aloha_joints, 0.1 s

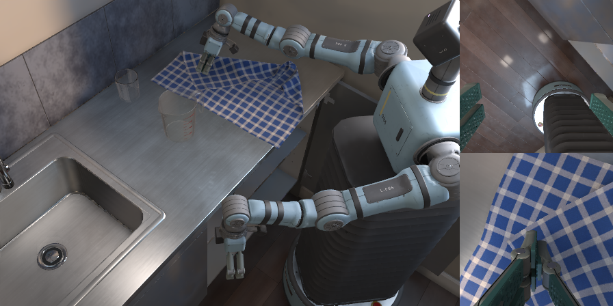R joints 74 33 26 20 -85 -13, 568 -489 974, 34 2 -94, -27 -96 -12, 0. L joints 63 0 42 0 -106 0, 552 212 911, 0 0 -100, 0 -100 0, 120. Torso joints 343. Camera 675 782 2090, -11 -61 -78, -99 13 4
[1.106, 0.001, 0.737, 0.000, -1.843, -0.001, 1.00, 1.283, 0.574, 0.456, 0.350, -1.489, -0.218, 0.00, 0.343]

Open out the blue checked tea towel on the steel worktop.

[1.107, 0.000, 0.735, 0.000, -1.843, -0.002, 1.00, 1.216, 0.561, 0.557, 0.379, -1.532, -0.241, 0.33, 0.343]
